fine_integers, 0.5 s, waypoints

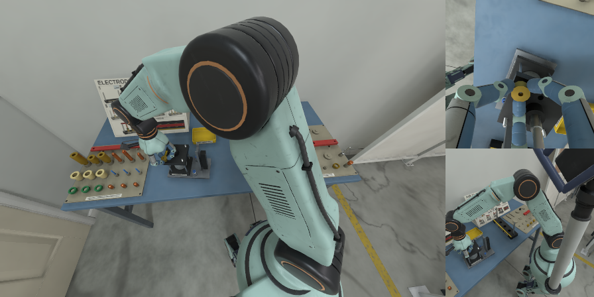R 426 269 1010, 0 0 -100, 81 -58 -1, 20, tips 0 -16 146, 15 10 146, -16 9 146. Base. Head -24 54. Camera 38 180 1520, 53 -24 -81, -41 -91 0
42643,26879,100955,-27875,-14375,35,1953,0,-1619,14636,1537,1032,14645,-1649,859,14631,0,0,0,-4195,9485

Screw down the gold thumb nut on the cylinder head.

42752,26941,100993,-27910,-14301,18,3593,0,-2627,14641,2168,1381,14657,-2354,1340,14658,-1,-2,-1,-4192,9485
